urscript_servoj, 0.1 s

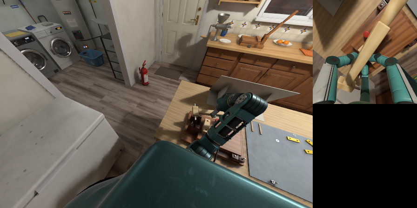R joints 117 46 99 29 -102 154, -104 -507 204, 0 -16 -99, -27 95 -15, 27, tips 0 -28 153, 15 9 152, -17 10 150. Torso joints 666. Base. Head -64 51. Camera 63 -69 695, 28 -56 -78, -90 -44 0
servoj([2.0359, 0.8040, 1.7212, 0.5133, -1.7745, 2.6920])
rq_move(208)
set_thumb([0.000, -0.028, 0.153])
set_index([0.015, 0.009, 0.152])
set_middle([-0.017, 0.010, 0.150])
set_torso([0.666])
set_base([0.000, 0.000, 0.0000])
set_head([-1.1148, 0.8915])

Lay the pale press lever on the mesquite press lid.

servoj([2.0679, 0.7880, 1.6714, 0.3997, -1.7519, 2.7845])
rq_move(233)
set_thumb([0.000, -0.015, 0.148])
set_index([0.011, 0.001, 0.149])
set_middle([-0.017, 0.003, 0.149])
set_head([-1.1137, 0.8915])
